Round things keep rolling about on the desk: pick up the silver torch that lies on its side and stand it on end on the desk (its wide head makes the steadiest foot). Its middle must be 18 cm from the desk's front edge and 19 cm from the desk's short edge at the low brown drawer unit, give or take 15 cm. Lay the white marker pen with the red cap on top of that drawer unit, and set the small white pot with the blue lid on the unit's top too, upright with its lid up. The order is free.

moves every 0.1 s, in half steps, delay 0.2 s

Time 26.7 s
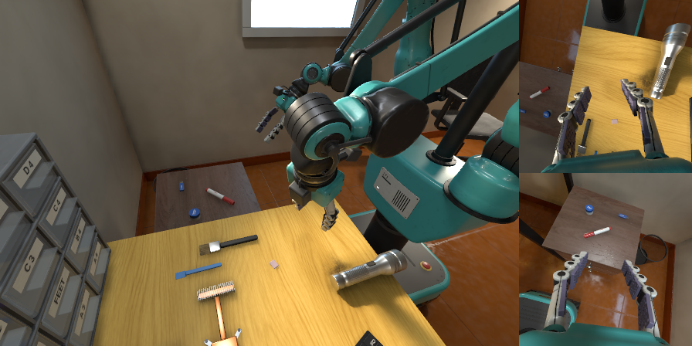C540 R509610442442578476461500592068e606486452 L533596333522594525565505424060e611497349

L554512425493546501500
L557518419493544501500
L557522419493534501500
L551524425495524502500
L536518449
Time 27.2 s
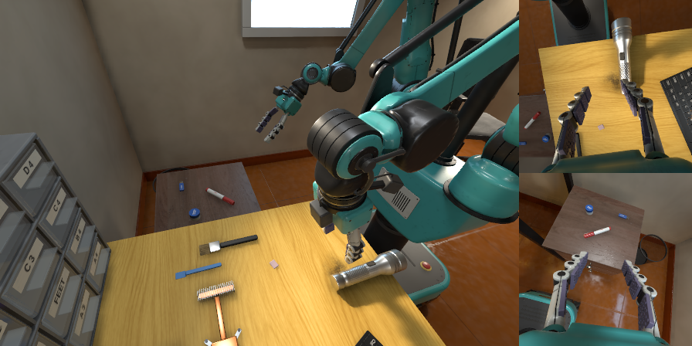C540 R509610442442578476461500592068e606486452 L544599317528595513537502407060e614495347

hold
L507500492498502499500
hold
hold
L510518503500498500500
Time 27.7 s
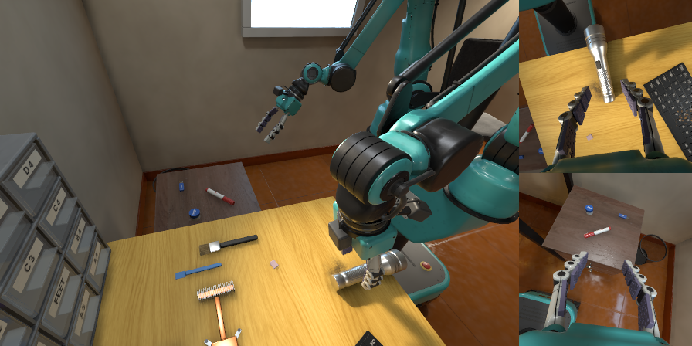C540 R509610442442578476461500592068e606486452 L550602309528596509529500404060e616495344

L518538505500496500500
L519554506
L518554505
L513546505
L510534503
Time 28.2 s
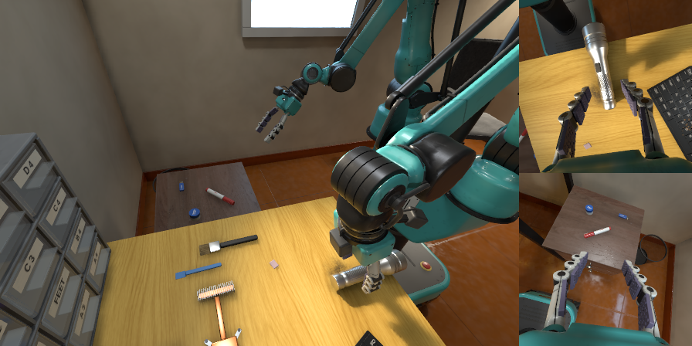C540 R509610442442578476461500592068e606486452 L552608310528596509531500405060e615496343

L508518502
hold
hold
hold
L500498500
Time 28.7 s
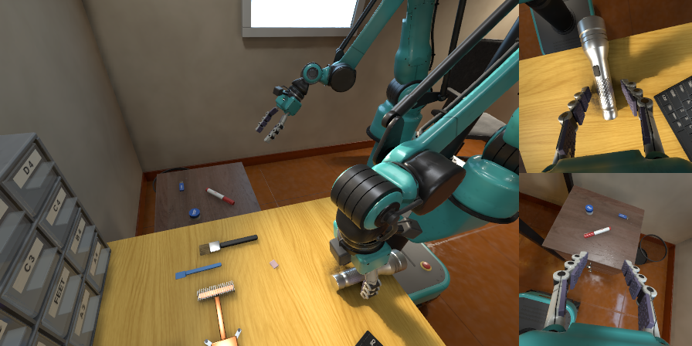C540 R509610442442578476461500592068e606486452 L554614310528595509531500405060e612498342

hold
L500498500500500500460
L502496501500500500460
L502496501500500500460
L502496501499500502464
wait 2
L500486500500500500500
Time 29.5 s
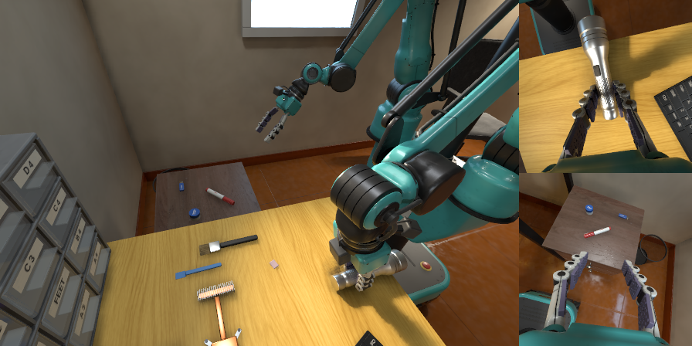C540 R509610442442578476461500592068e606486452 L553614310528595509531500405029e612498342

L500466500
L497446501502502505500
L495434502504508518500
L489434503506512531500
L487444502510516540500
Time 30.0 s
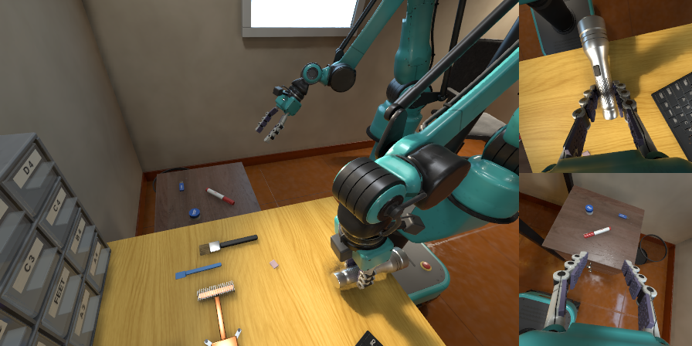C540 R509610442442578476461500592068e606486452 L553611310527596509531500405029e615496343

L487454502510516544500
L486460501510518544500
L486462501509516546500
L485464503509516546500
L485466503509516546500
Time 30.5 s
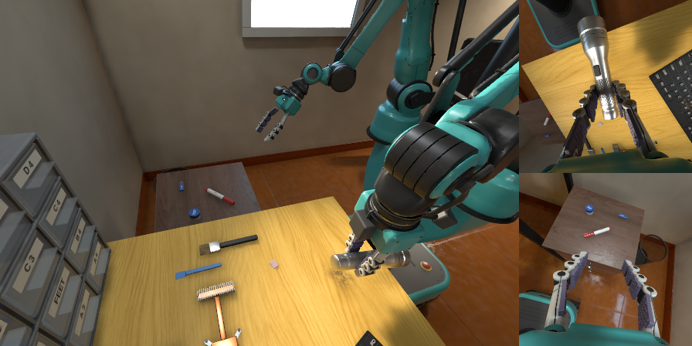C540 R509610442442578476461500592068e606486452 L550600311502599513519512403029e628488348

L485468503509516546500
L485468503507516545500
L486470501506516547500
L485472503506516547500
L483474502506516547500
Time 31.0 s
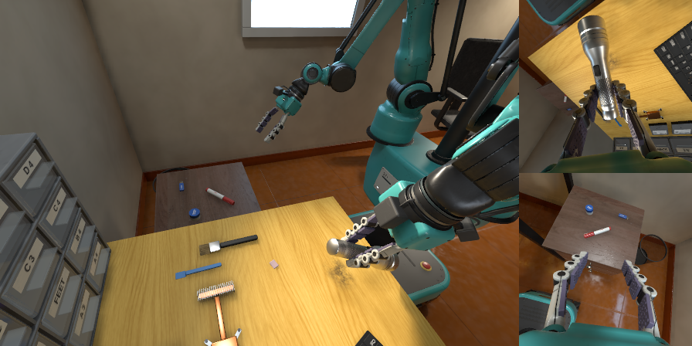C540 R509610442442578476461500592068e606486452 L547594311472594520501522402029e639485351

L480474503504516546500
L480476503504516546500
L479480504504516546500
L480482503504518546500
L480484503504518546500
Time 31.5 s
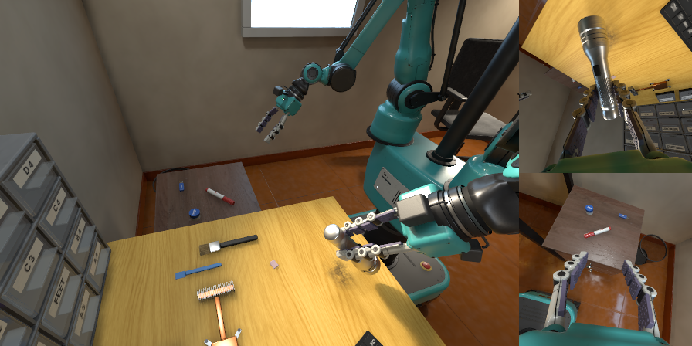C540 R509610442442578476461500592068e606486452 L542589312445579528482522404029e642484351

L480486503504518546500
L479488504504516546500
L479490504502516545500
L481492505502516545500
L482492504502518545500
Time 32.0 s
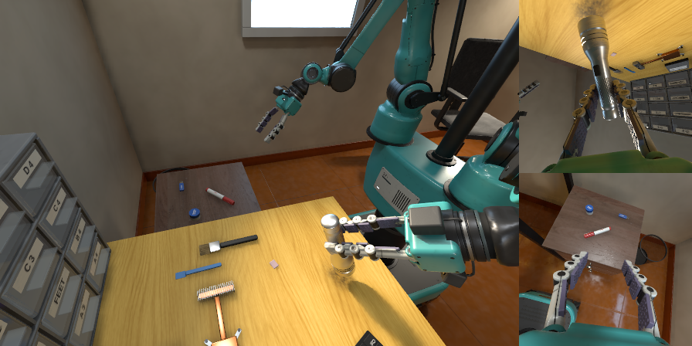C540 R509610442442578476461500592068e606486452 L538587312426556538464516408029e637487343

L479496504503518543500
L475498504502516538500
L476500505501512528500
L486498504500506516500
hold
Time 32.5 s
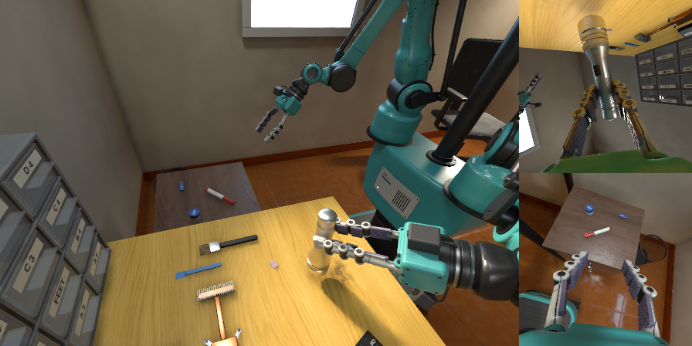C540 R509610442442578476461500592068e606486452 L533586313418530549450504413029e628495330

hold
L502496501
hold
hold
hold
hold
